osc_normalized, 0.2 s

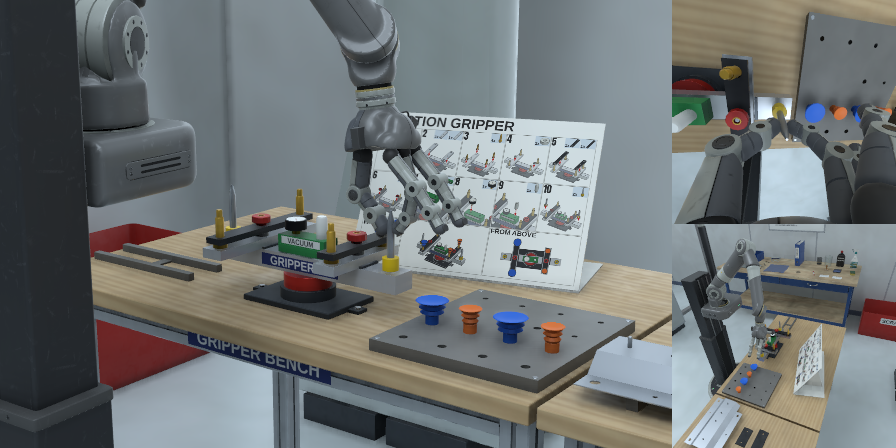R 471 -185 157, 0 -15 -99, -2 -99 15, 6, tips 0 -16 176, 30 103 173, 0 13 178, -30 106 171. Base. Camera -924 -1084 555, 79 57 -24, 58 -81 -1

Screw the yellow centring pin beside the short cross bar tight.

[-0.003, 0.005, -0.001, -0.004, 0.001, -0.704, 1.00, 0.000, 0.000, 0.000, 0.000, -0.012, 0.002, 0.000, 0.000, 0.000, 0.000, -0.026, 0.019, 0.000, 0.000, 0.000]
